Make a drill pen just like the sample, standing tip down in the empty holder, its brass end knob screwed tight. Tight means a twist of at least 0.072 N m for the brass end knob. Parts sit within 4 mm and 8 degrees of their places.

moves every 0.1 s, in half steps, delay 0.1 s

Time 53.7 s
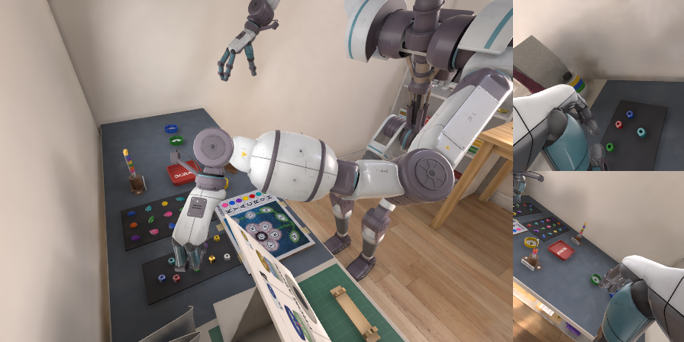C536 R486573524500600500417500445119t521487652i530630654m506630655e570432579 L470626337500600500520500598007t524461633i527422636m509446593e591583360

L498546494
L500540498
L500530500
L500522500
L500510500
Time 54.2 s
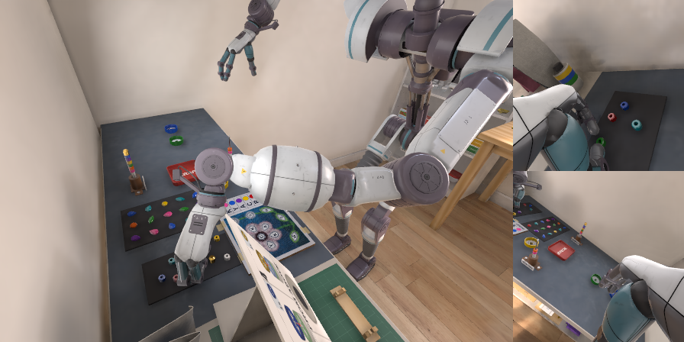C536 R486573524500600500417500445119t521487652i530630654m506630655e570432579 L470635336500600500520500598007t524461633i527422636m509446593e592586362

hold
L500500500
hold
Lt500499500i500502499
Lt500496500i500506499
Li500505500
Lt500496500i500505500
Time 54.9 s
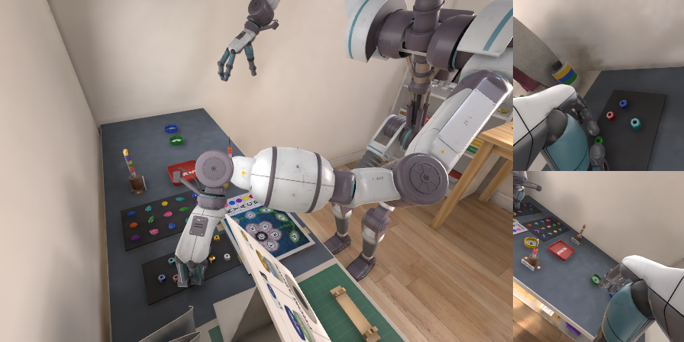C536 R486573524500600500417500445119t521487652i530630654m506630655e570432579 L470636336500600500520500598005t524460633i527424635m509446593e592587363

Li500505500
Lt500497500i501505500
Lt500500499i500501499
Lt501497498i501503498m500500498
Lt501495497i501505497m500501496
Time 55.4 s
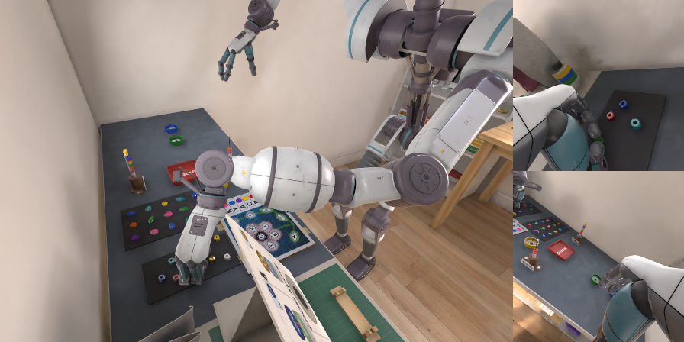C536 R486573524500600500417500445119t521487652i530630654m506630655e570432579 L470635336500600500520500598000t524458634i527429636m509446593e592587363

Lt501494497i501505497
L500498500i501506498m500500496
L500482500t501496499i501504499m500500496e499488492
L500462504i500503499m500500496
L501438518500506500500m500500496
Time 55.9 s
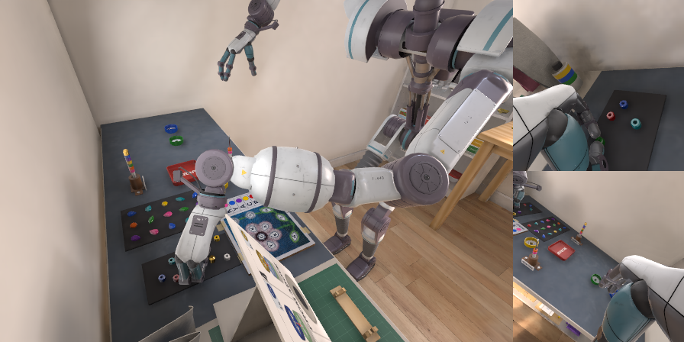C536 R486573524500600500417500445119t521487652i530630654m506630655e570432579 L470634336500600500520500598000t524457633i527429636m509446587e592586362

L504428536500514500500m500500497
L508434563500522500500m500499497
L508450587500530498500i501504498e517502485
L509464603502536498500t501495497i501505497m500499497e515506489
L509468605502538498500t501494497e512508495
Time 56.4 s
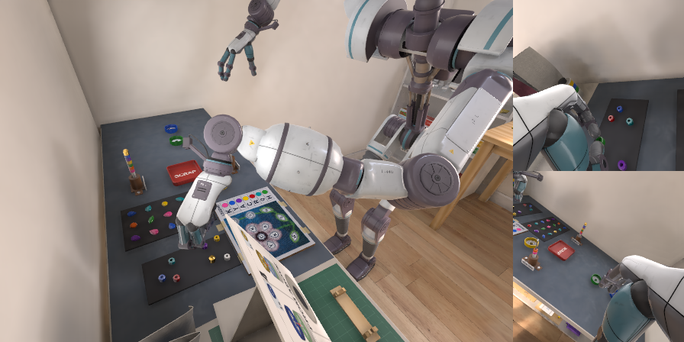C536 R486573524500600500417500445119t521487652i530630654m506630655e570432579 L472618349500600499535501594000t524457633i527429636m509445582e594584358

L511474607502538498500i501506497m500499498e510510499
L511474607502538500500t501493497e504508502
L511474607502538500500e500506504
L509472605502538498500e496502506
L509472605502538498500e491500509
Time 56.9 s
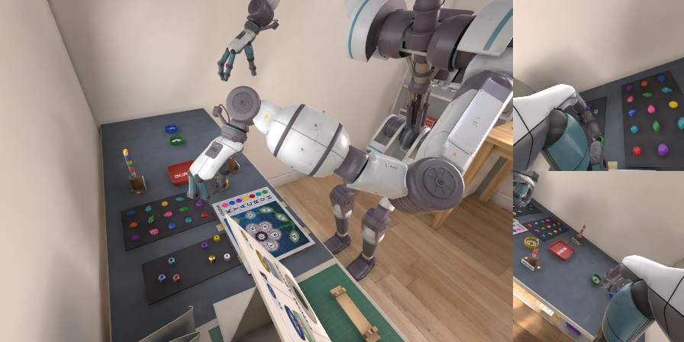C536 R486573524500600500417500445119t521487652i530630654m506630655e570432579 L475610379500600499568501574000t524457633i527429636m509444579e596587358

L509470605502538498500e487498511
L509470607502538498500e485498513
L509470607502536500500e481496515
L509472607502536500500
L509476609502538498500
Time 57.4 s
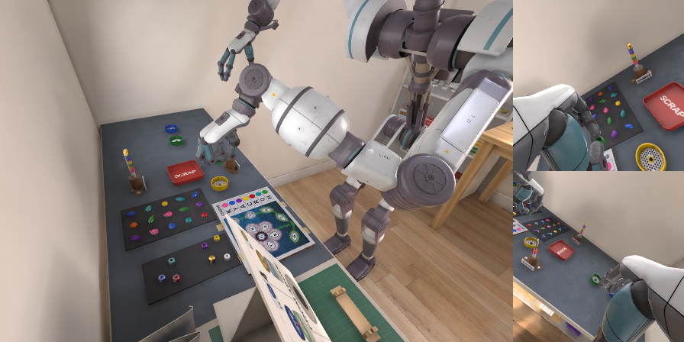C536 R486573524500600500417500445119t521487652i530630654m506630655e570432579 L477602407500600499588501547000t524457633i527429636m509444579e592586361

L509482609502538498500
L509488609502538500500e476498526
L509496601502534500500e480500525
L510500589502530500500e482502525
L507504567502522500500e487504521
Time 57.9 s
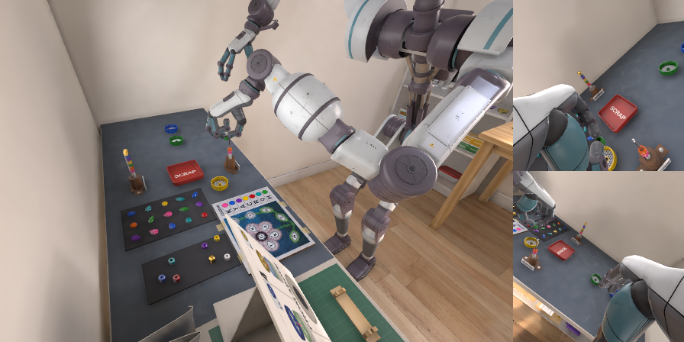C536 R486573524500600500417500445119t521487652i530630654m506630655e570432579 L480598433500600499598500518000t524457633i527429636m509444579e587585367

L503506544502514500500
L500504524502508500500t501494497m500500499
Lt501496498i501504498
Lt501497498i501503498m500500501
Lm500501502
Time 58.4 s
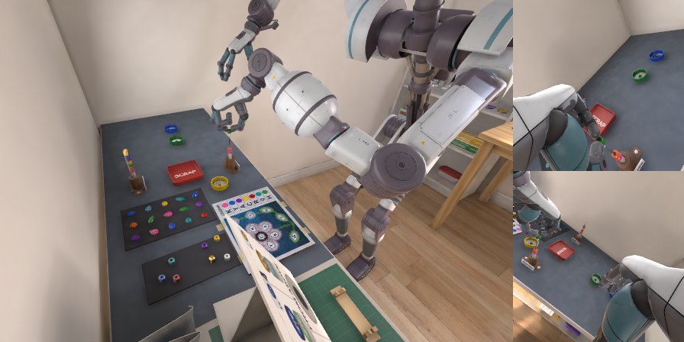C536 R486573524500600500417500445119t521487652i530630654m506630655e570432579 L481599444500600499600500506000t524457633i527429636m509444578e585586371

hold
Lt500497499m500501502
L500500498
L498504496
hold
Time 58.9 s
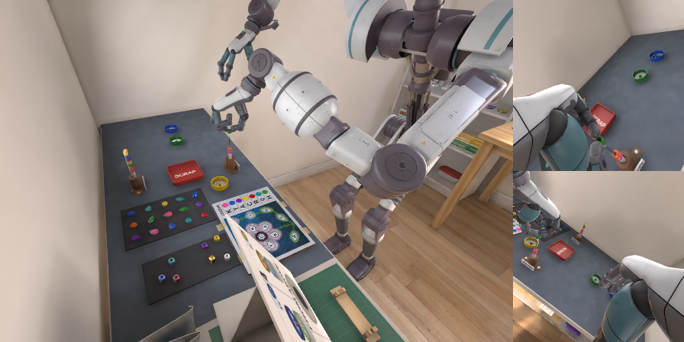C536 R486573524500600500417500445119t521487652i530630654m506630655e570432579 L481599443500600500600500506000t524457633i528430635m509445581e585586370

L500506498t500498499i500502499
L500504500t500498499i500502499m500499499
L500498500t500499501i500501502m500500512
Lt500497502i500502502
Lt500497501
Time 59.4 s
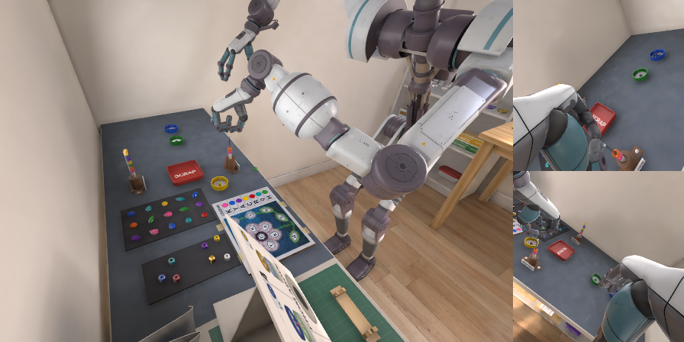C536 R486573524500600500417500445119t521487652i530630654m506630655e570432579 L480600443500600500600500506000t524453632i528433635m509446588e586587370

Lt500496500
Lt500499499i500502499m499500500
Lt501497498i501504498m500500497
Lt501495497i501506497m500501496
Lt501494497i501507496m500500496
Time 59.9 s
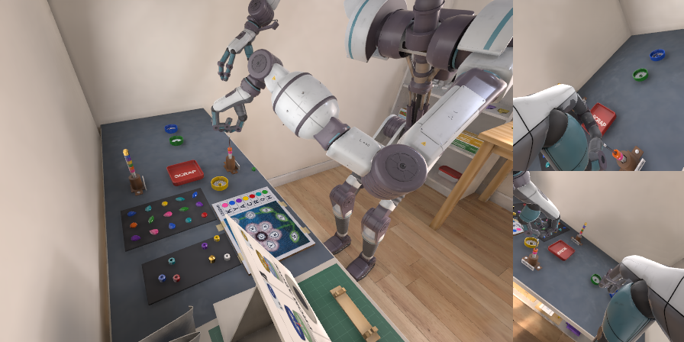C536 R486573524500600500417500445119t521487652i530630654m506630655e570432579 L480600443500600500600500506000t524451633i528435635m509445591e585586370

L504498500500498500500i501505497
L518494497500494500500t500499499i500500499m499500500
L535490492500488500500t500506501i499491500m500500502
L555490490500480500500t500510500i498487500m500500503
L567498491500474500500t500509501m500500503e521510483
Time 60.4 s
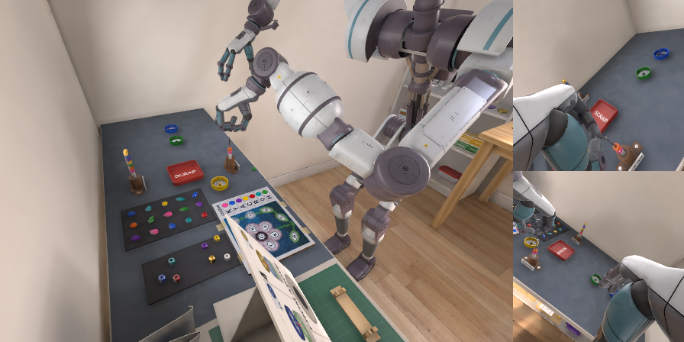C536 R486573524500600500417500445119t521487652i530630654m506630655e570432579 L486598442500600500599500513000t524454633i527431635m508446590e587587369

L569514493500468498500e518492471
L563532492500466498500e512476465
L553554494498464498500m500500501e508474466
L538570495498466498500e505484480
L520578497500472498500e508508501
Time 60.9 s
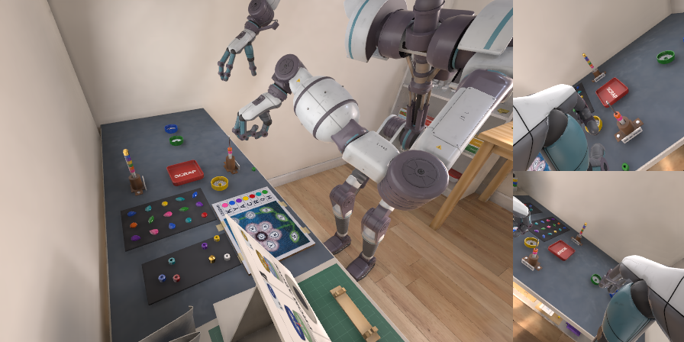C536 R486573524500600500417500445119t521487652i530630654m506630655e570432579 L502606440499600500591501542007t524461633i526422635m508446593e592586362

L506574500500478498500e509526513
L500558502500486498500e505526516
L500536502500492500500
L500516500
hold
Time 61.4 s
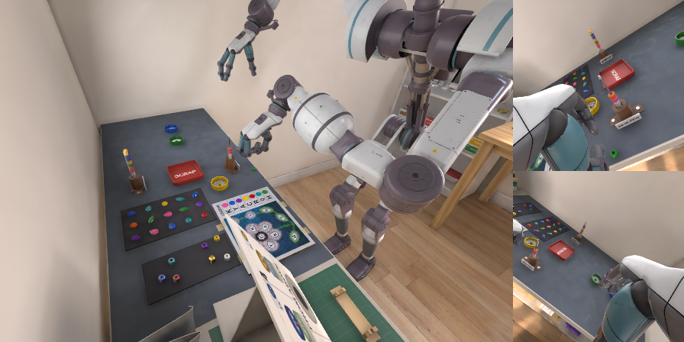C536 R486573524500600500417500445119t521487652i530630654m506630655e570432579 L503621440500600500584500555007t524461634i526422635m508446593e594590363

hold
hold
L500512500
L500526498
L500542498
L500548498
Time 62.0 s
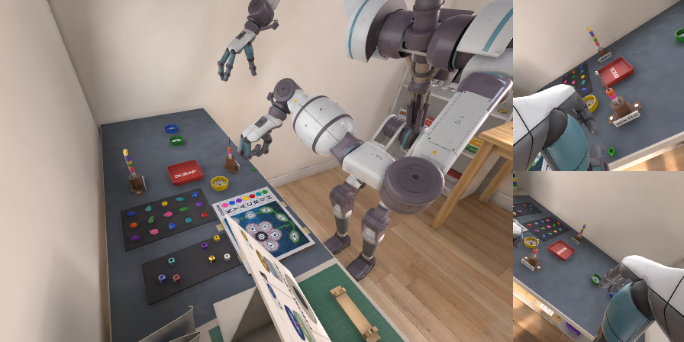C536 R486573524500600500417500445119t521487652i530630654m506630655e570432579 L503624440500600500584500555007t524461634i526422635m508446593e595592364

L500546498e510512503
L500538498
L500528500500500500500
L502522502
L500512500
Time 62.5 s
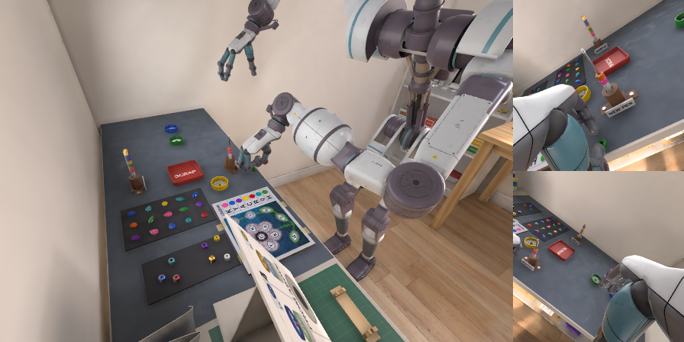C536 R486573524500600500417500445119t521487652i530630654m506630655e570432579 L503635439500600500584500555007t524461634i526422635m508446593e598596364

hold
L500500500
hold
Lt500498500i500501500
Lt500495500i501505501
Lt500495500
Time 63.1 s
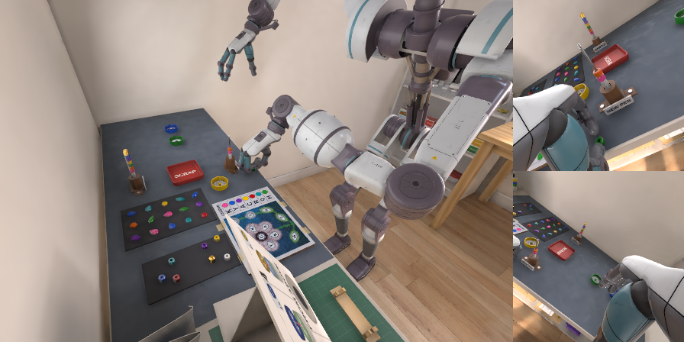C536 R486573524500600500417500445119t521487652i530630654m506630655e570432579 L503636439500600500584500555006t524460634i526423635m508446593e598596364

Lt500496500i501505500
Lt500497500i500506500
Lt500497500i500506500
Lt500500499i500502499
Lt501497497i501503497m500500497
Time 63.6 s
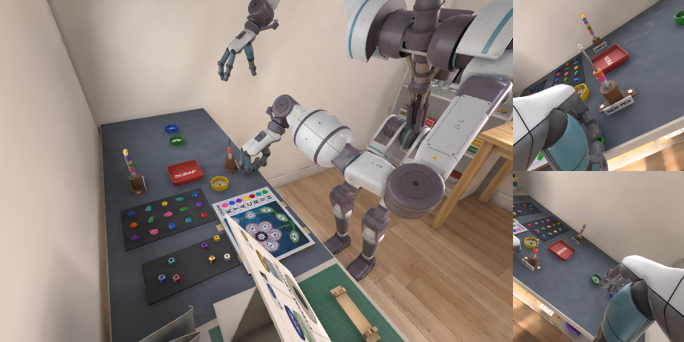C536 R486573524500600500417500445119t521487652i530630654m506630655e570432579 L503636439500600500584500555000t524456635i527429637m508446593e598596364

Lt501494496i501505496m500501496
Lt501493496
L500498500t501492497i501507497m500500496
L498484500500502500500m500500496
L498464502500504500500m500500496
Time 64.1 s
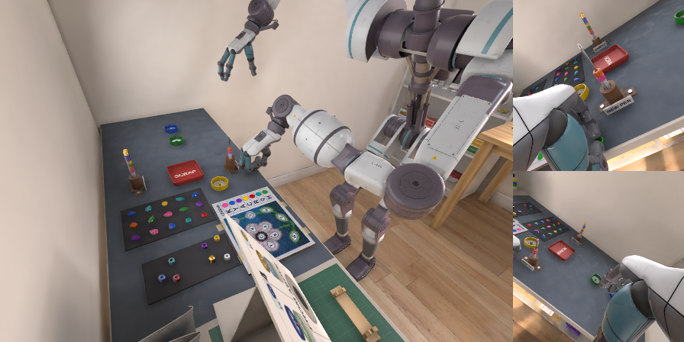C536 R486573524500600500417500445119t521487652i530630654m506630655e570432579 L503636439500600500584500555000t524457634i527429636m508446588e598596364

L496438502500508500500t501492496m500500496e481468489
L494420500500510500500e477458484
L492406499500512500500m500500496e475452484
L492400501500514498500e475450488
L490398503500516498500m500499497e473448490
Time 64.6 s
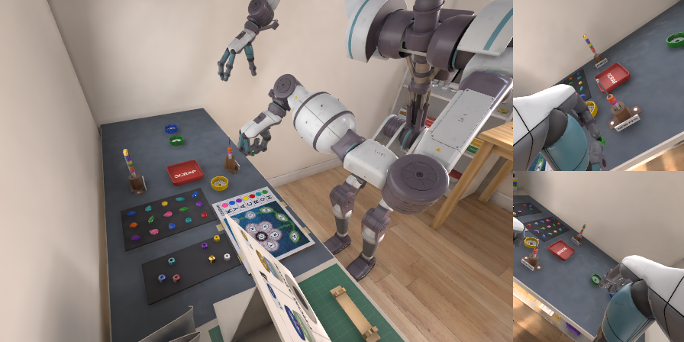C536 R486573524500600500417500445119t521487652i530630654m506630655e570432579 L502614440500600500589500546000t524456634i527429636m508446581e593586361

L484404505500516500500e470448492
L461426507500520500500
L437450510500524500500m500499499
L425480511500524500500
L425504513500522500500
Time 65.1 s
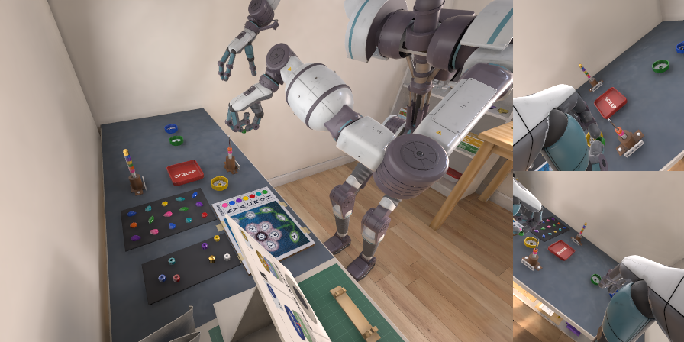C536 R486572524500600500417500445119t521487652i530630654m506630655e570432579 L492597442500600500595500530000t524456634i527429636m508445579e586576361

L441512510500518500500
L462510505502512502500
L482506501
L494504500
hold
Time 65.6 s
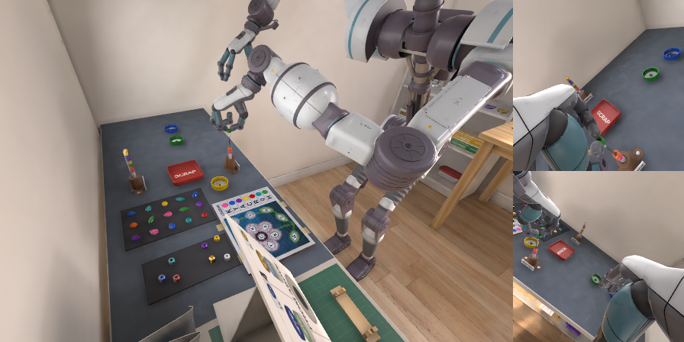C536 R486573524500600500417500445119t521487652i530630654m506630655e570432579 L481599444500600500598500519000t524456634i527429636m508444579e582573365

hold
hold
hold
hold
L502504498
L502506496
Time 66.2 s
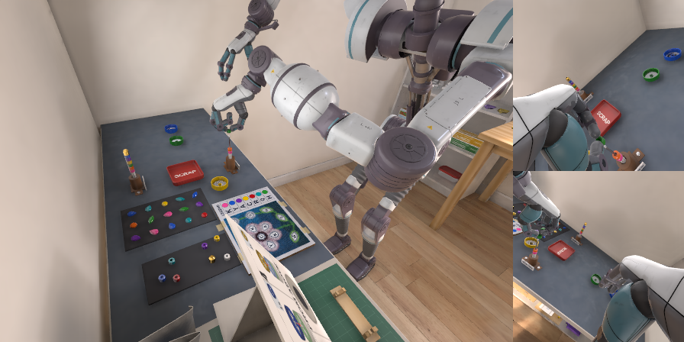C536 R486573524500600500417500445119t521487652i530630654m506630655e570432579 L481599443500600500598500519000t524456634i527429636m508444579e582574365

L500506498
L498506500
L500506500
L500506500
L500506500
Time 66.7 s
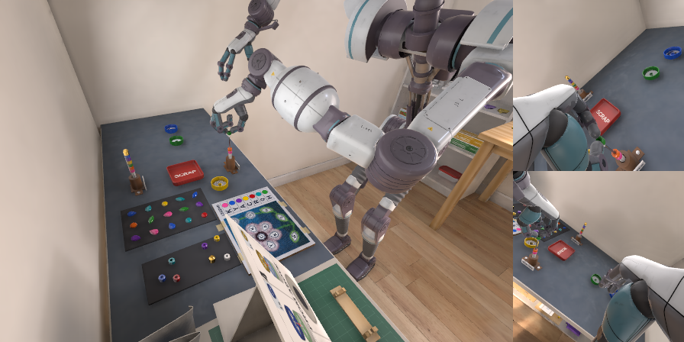C536 R486573524500600500417500445119t521487652i530630654m506630655e570432579 L481601443500600500598500519000t524456634i527429636m508444579e582575365

L500508500e500496498
L500508500
L500506498
L500510500
L500510500
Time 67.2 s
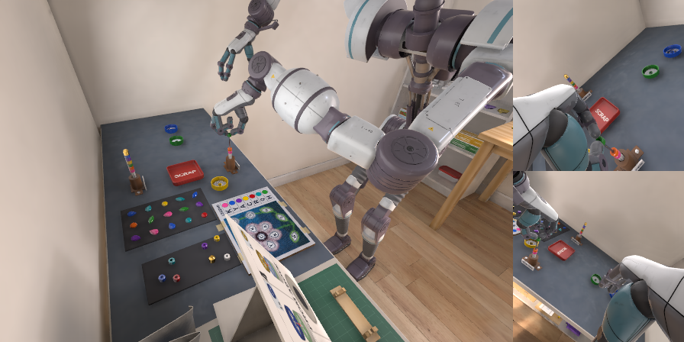C536 R486573524500600500417500445119t521487652i530630654m506630655e570432579 L481603443500600500598500519000t524456634i527429636m508444579e583575364

L500510500
L500510498
L500512500
L500512500
L500512500
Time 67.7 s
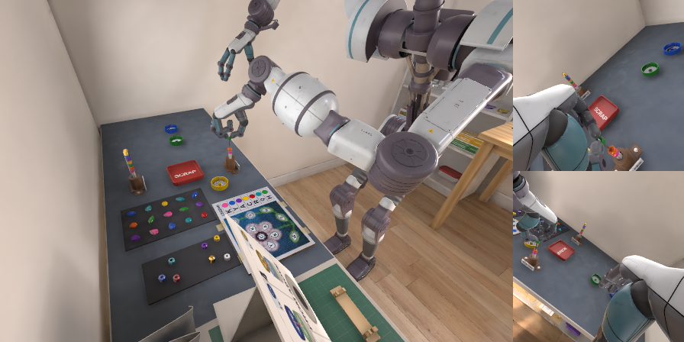C536 R486573524500600500417500445119t521487652i530630654m506630655e570432579 L481606443500600500598500519000t524456634i527429636m508444579e584576364

L500512500
L500512500
L500510500
L500510500
L500510500
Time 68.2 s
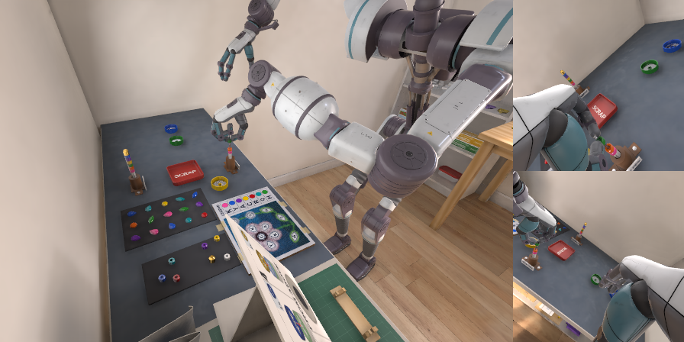C536 R486573524500600500417500445119t521487652i530630654m506630655e570432579 L481609443500600500598500519000t524456634i527429636m508444579e584578365

L500512500
L500512500
L500510502
L500510502
L500512500
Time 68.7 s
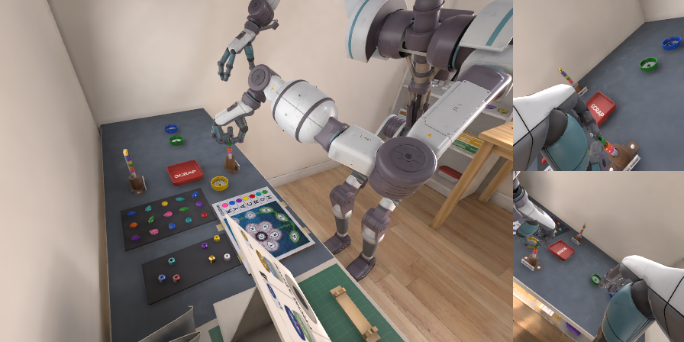C536 R486573524500600500417500445119t521487652i530630654m506630655e570432579 L481611443500600500598500519000t524456634i527429636m508444579e585580365

L500512500
L500510500
L500508500
hold
hold
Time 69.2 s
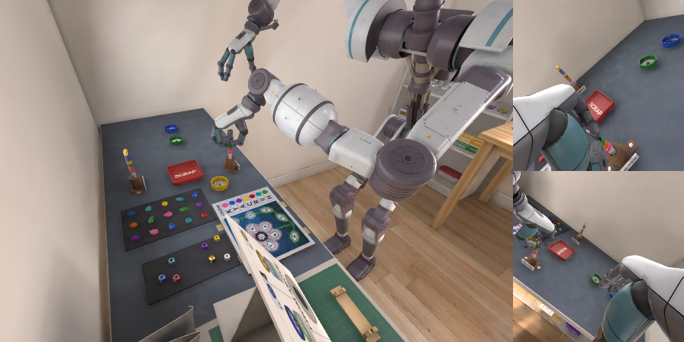C536 R486573524500600500417500445119t521487652i530630654m506630655e570432579 L481614443500600500598500519000t524456634i527429636m508444579e586581365

hold
Lt501496498i501504498
L500496502t500500501i500501500
Lt500501500i500499500
L500492500
L500476500t500502499i500498500e492482495
L500456500t500504500i499495500m500501506e488472495
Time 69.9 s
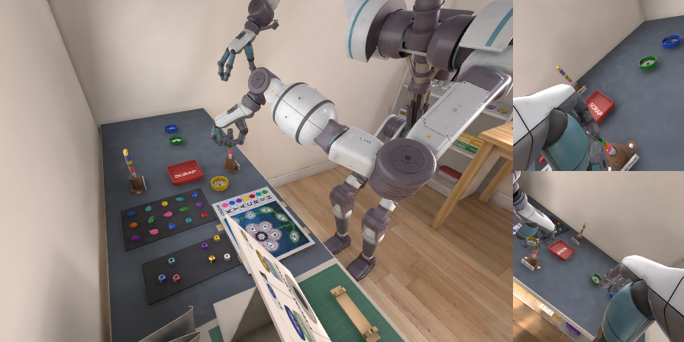C536 R486573524500600500417500445119t521487652i530630654m506630655e570432579 L481612443500600500598500519001t524458634i527428636m508444579e585580365

L500432500t500505500i499494500m500500507e484464495
L501422492t500503500m500500507e484460493
L499442462500504498500i500498499m500500507
L497474430500508498500m500501506
L498506408500508500500
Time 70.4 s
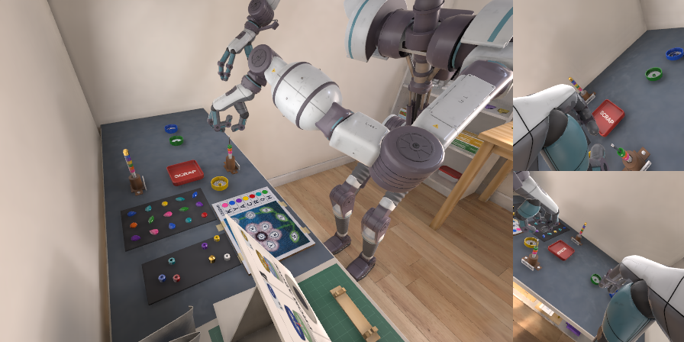C536 R486573524500600500417500445119t521487652i530630654m506630655e570432579 L480597436500600500599500516008t524462634i526422635m508445590e585572360

L499524400500508500500m500500502
L499532398500508500500m500500502e556504448
L497532402500508500500e553502452
L497530402500508500500e551502455
L497532402500510500500e549504461
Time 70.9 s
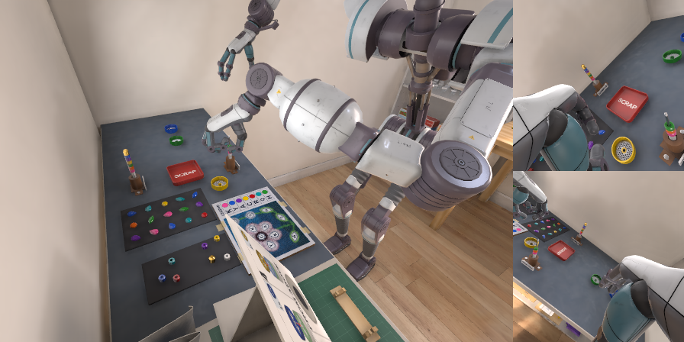C536 R486573524500600500417500445119t521487652i530630654m506630655e570432579 L480604412500600500600500509007t524462634i526422635m508446593e596572349

L497530400502510500500e549502463
L497530400502508500500e546502467
L497532400500508500500e542502473
L497532400500508502500e538500477
L497532400500508502500e534498478
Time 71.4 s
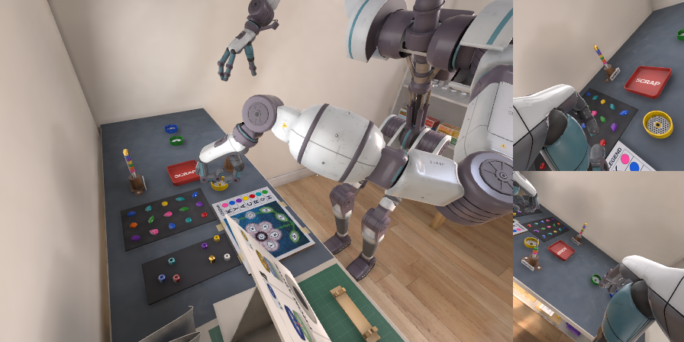C536 R486572524500600500417500445119t521487652i530630654m506630655e570432579 L479612385501600500600499501007t524462634i526422635m508446593e608573340

L497532402500508500500
L496528410500508500500
L497524422500506500500
L498518442500504502500
L499512462500504502500
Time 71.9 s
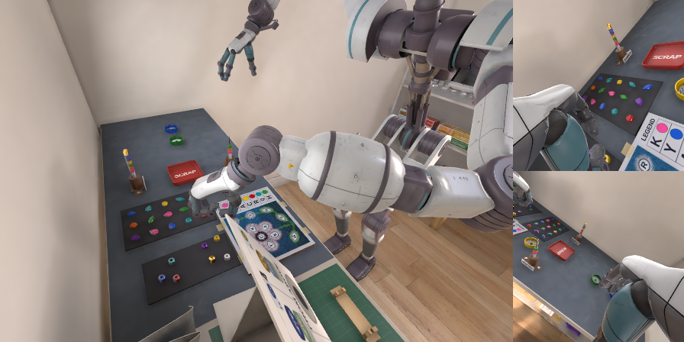C536 R486573524500600500417500445119t521487652i530630654m506630655e570432579 L478619362501600500600499494007t524462634i526422635m508446593e615573336

L499506480
hold
hold
hold
L500512500
L500526500
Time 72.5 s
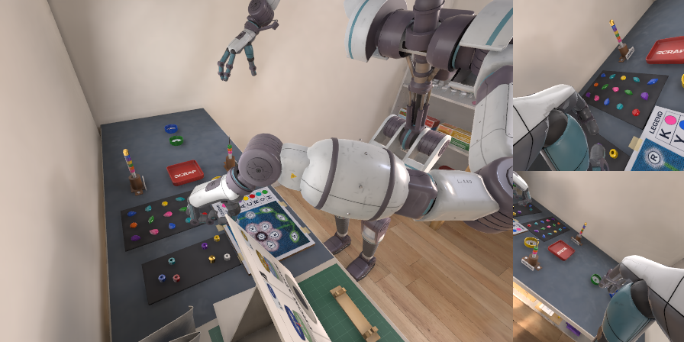C536 R486573524500600500417500445119t521487652i530630654m506630655e570432579 L478621358500600500600500493007t524462634i526422635m508446593e616573336

L502544498
L502550498e504516506
L500548500e502514506
L498536500
L502530500
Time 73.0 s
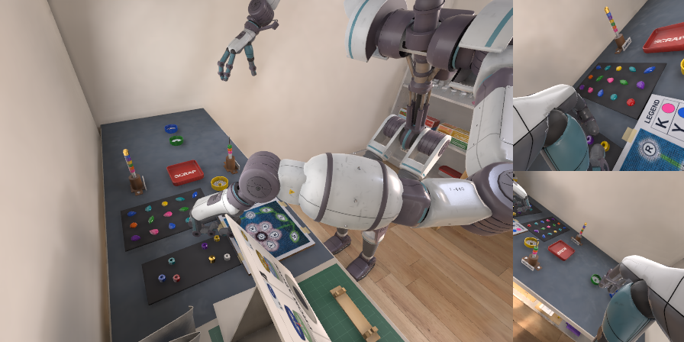C536 R486573524500600500417500445119t521487652i530630654m506630655e570432579 L478632358500600500600500492007t524462634i526422635m508446593e616577337

L502520498
L502512500
L500504500
hold
hold
Lt500496499i500503500
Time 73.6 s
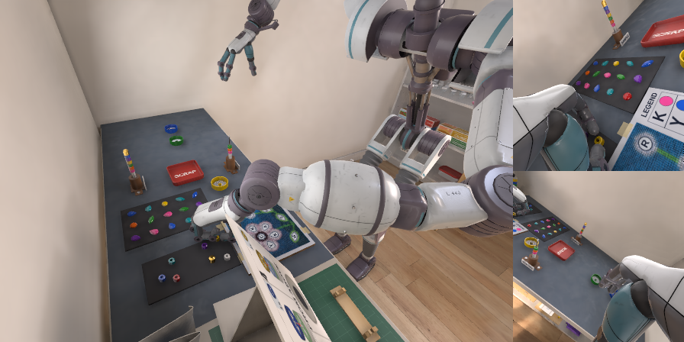C536 R486573524500600500417500445119t521487652i530630654m506630655e570432579 L478636358500600500600500493007t524462634i526422635m508446593e617579338

Lt500495499i500505500
Lt500495500
Li500505500
Lt500498500i500505500
Lt500497500i500505500
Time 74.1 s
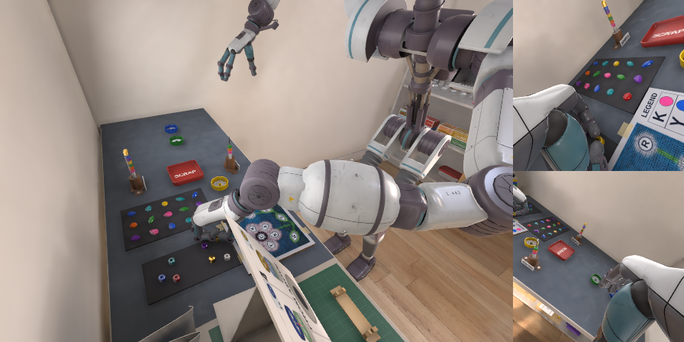C536 R486573524500600500417500445119t521487652i530630654m506630655e570432579 L478635358500600500600500493000t524457633i527428635m508446593e617579338

Lt500500499i500501499
Lt501497498i501503498m500500498
Lt501494496i501505496m500501496
Lt501493497i501506497
L500490500t501492497i501507497m500500496
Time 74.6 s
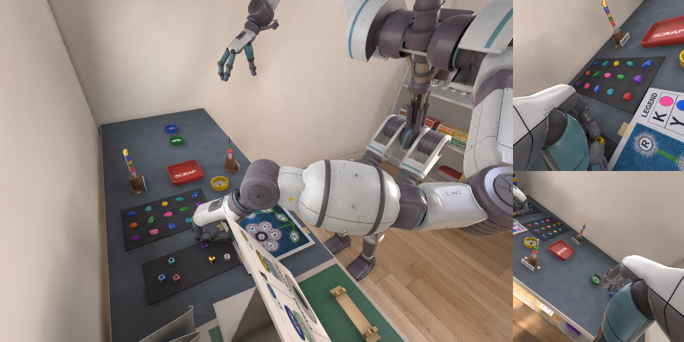C536 R486573524500600500417500445119t521487652i530630654m506630655e570432579 L478635358500600500600500493000t524457633i527429635m508446590e617579338

L500472502m500500496
L499448510m500500496
L500428526m500500496
L502424552e489470491
L503436578m500500496
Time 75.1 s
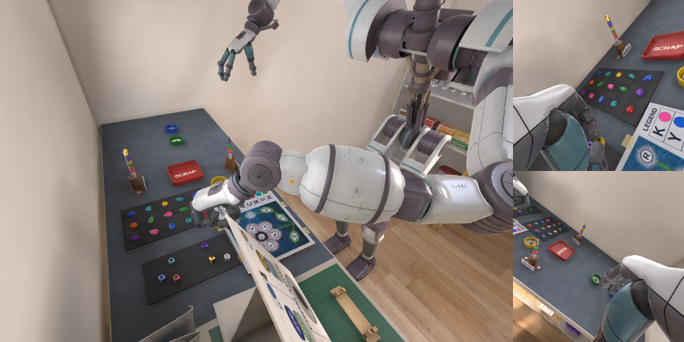C536 R486573524500600500417500445119t521487652i530630654m506630655e570432579 L478623361499600500600500493000t524457634i527429636m509446584e616576336

L501450596
L501458604m500499497
L501460604
L503462606e463492520
L503460606m500499499e458488521
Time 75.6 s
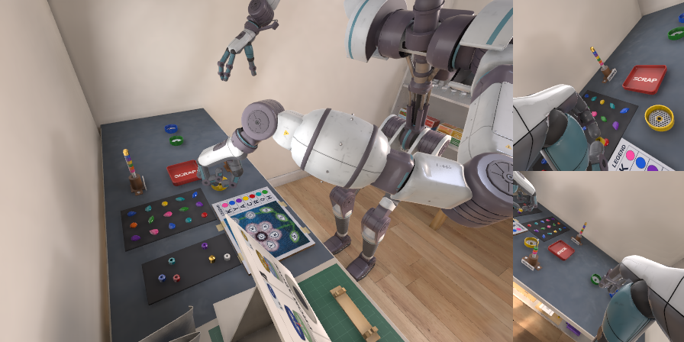C536 R486573524500600500417500445119t521487652i530630654m506630655e570432579 L479610390500600500600500493000t524457634i527429636m509445580e608572340

L503460604e456490527
L503462604e454492531
L501464606e450492535
L501472608e449494539
L503476608
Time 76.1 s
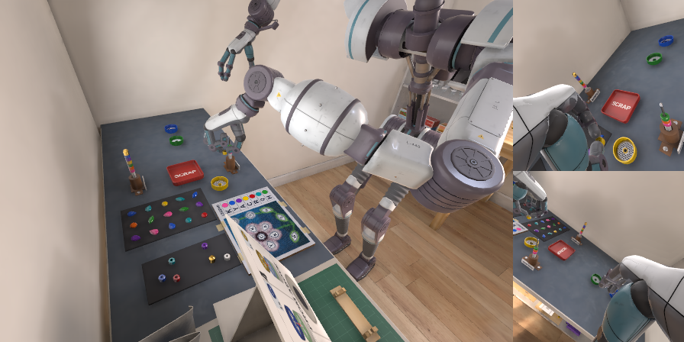C536 R486573524500600500417500445119t521487652i530630654m506630655e570432579 L480600419500600500600500493000t524457634i527429636m509444579e596570348

L503486604
L503496600
L502502582
L502504558
L502504532
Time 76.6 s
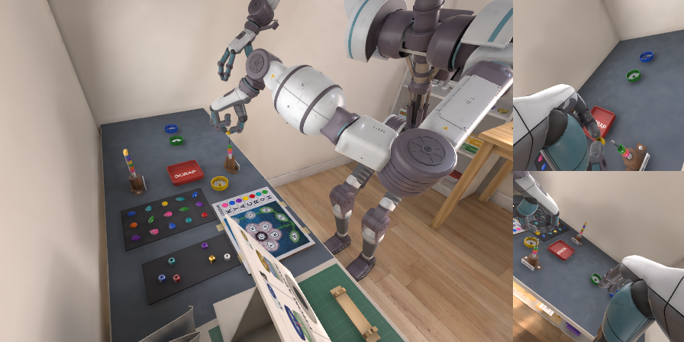C536 R486573524500600500417500445119t521487652i530630654m506630655e570432579 L480598441500600500600500493000t524457634i527429636m509444579e586571358

L501502514e494496506
hold
hold
hold
L498500498
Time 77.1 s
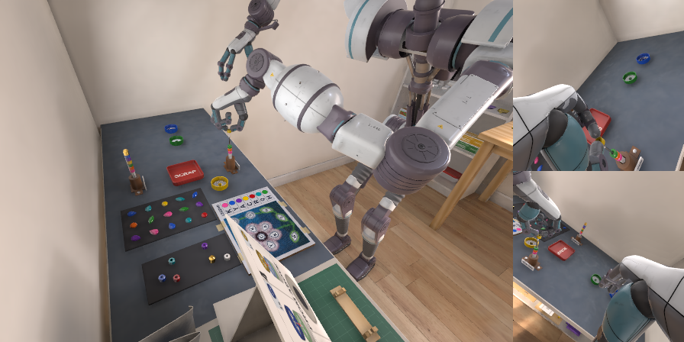C536 R486573524500600500417500445119t521487652i530630654m506630655e570432579 L480599444500600500600500493000t524457634i527429636m509444579e584571360

L498504496
L498506496
L500506496
L500506498
L500506500
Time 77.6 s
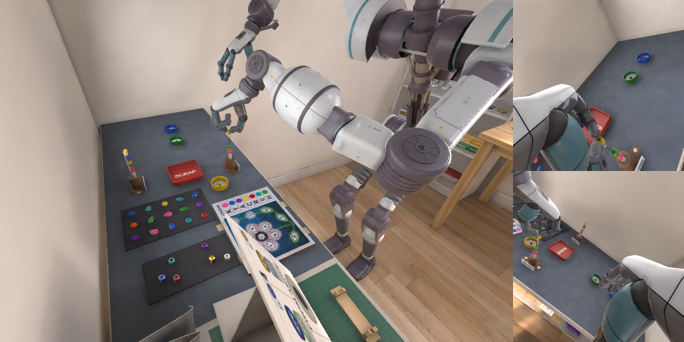C536 R486573524500600500417500445119t521487652i530630654m506630655e570432579 L480600443500600500600500493000t524457634i527429636m509444579e585572360

L500506502
L500506502
L500506500
L500506500
L500508500
